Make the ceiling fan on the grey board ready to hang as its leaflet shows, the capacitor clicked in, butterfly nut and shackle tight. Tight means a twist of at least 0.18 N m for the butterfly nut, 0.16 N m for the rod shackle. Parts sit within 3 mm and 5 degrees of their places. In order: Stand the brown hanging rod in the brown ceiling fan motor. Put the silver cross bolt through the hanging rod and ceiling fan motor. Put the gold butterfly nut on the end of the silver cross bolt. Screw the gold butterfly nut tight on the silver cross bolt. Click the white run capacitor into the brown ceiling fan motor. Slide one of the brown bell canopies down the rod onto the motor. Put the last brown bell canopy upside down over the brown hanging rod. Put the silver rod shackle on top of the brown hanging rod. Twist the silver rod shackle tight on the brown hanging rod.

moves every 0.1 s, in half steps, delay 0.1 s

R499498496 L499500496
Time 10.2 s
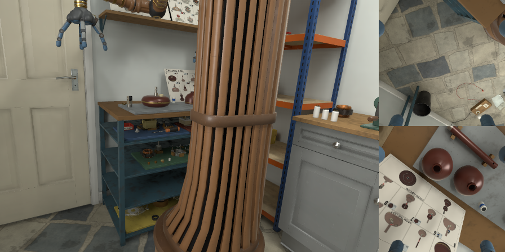C514 R532490715500600500411500454195t500390679i609500679m500609679r391500679e625424668 L359484565500600500589500546195t500610679i610500679m500390679r390500679e447422619

hold
L497500497
L495500497501500502500
L491502497501502504500e501520496
L488504496502502506500e503526495
L484504497503502508500e503526495
L482504496503504509500e502532493
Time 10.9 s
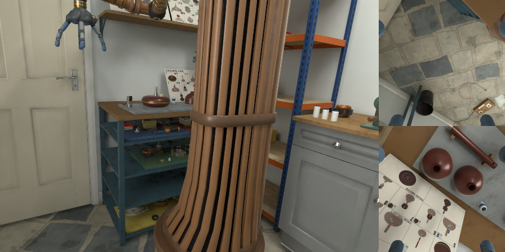C514 R532490715500600500411500454195t500390679i609500679m500609679r391500679e625424668 L357485565497600500589502545195t500610679i610500679m500390679r390500679e447425618

L478504497503506509500e499536490
L476506498504506511500e500542487
L472506499504508513500e504548486
L472506499503508514500e502552482
L471504501503510516500e504552482
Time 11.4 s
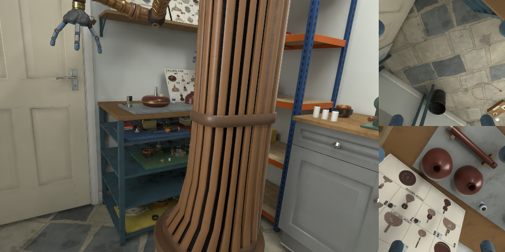C514 R532490715500600500411500454195t500390679i609500679m500609679r391500679e625425668 L351486565488599503591510540195t500610679i610500679m500390679r390500679e447436615

L471504501503512516500e503556478
L472504503503512516500e501560472
L470504506506514517500e502562470
L473502507506518517500e504562469
L475502508504520518500e505562465
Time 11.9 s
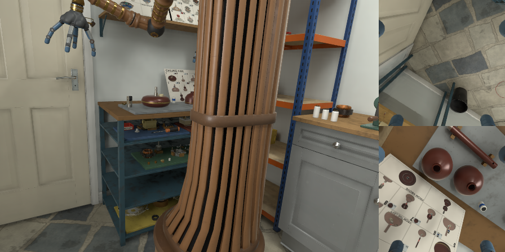C514 R532490715500600500411500454195t500390679i609500679m500609679r391500679e625424668 L342487567474596508593523530195t500610679i610500679m500390679r390500679e447451608

L476504510504520518500e506564462
L479504513503522516500e505564458
L484504516503522516500e506562456
L489506516503524516500e509562453
L494506519503526514500e509560451
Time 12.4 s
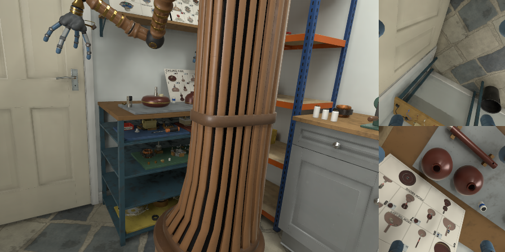C514 R532490715500600500411500454195t500390679i609500679m500609679r391500679e625425668 L336488572462591516592536512195t500610679i610500679m500390679r390500679e448468597

L499508522504528511500e508556449
L503510522504528511500e507554447
L505512521502528512500e509552446
L511514521503528509500e509548446
L516514522503528508500e507544447
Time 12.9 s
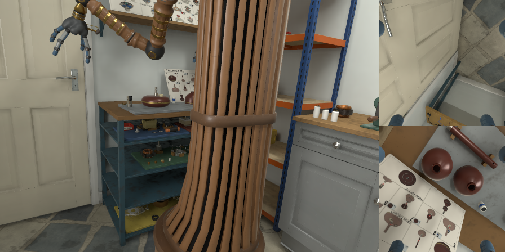C514 R532490715500600500411500454195t500390679i609500679m500609679r391500679e625425668 L336490579457586527588547489195t500610679i610500679m500390679r390500679e451484583

L519514519502528506500e507540447
L521516518502526506500e508536449
L522516516502526506500e509534451
L526516514503526503500e507530451
L527516512503524501500e506526456
